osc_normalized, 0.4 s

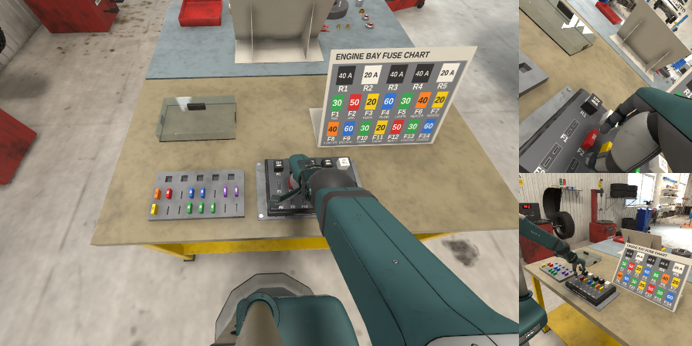R 45 476 102, 0 0 -100, 0 100 0, 20, tips 15 22 125, 15 70 125, 6 44 66. Base. Head 88 62. Camera -58 238 612, 2 47 -88, 100 -4 0

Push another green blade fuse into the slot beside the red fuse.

[0.004, -0.211, -0.004, 0.000, 0.000, 0.000, 0.59, 0.000, 0.000, 0.000, 0.000, 0.000, 0.000, 0.000, -0.002, 0.024, 0.000, 0.000, 0.000, 0.000, 0.000]
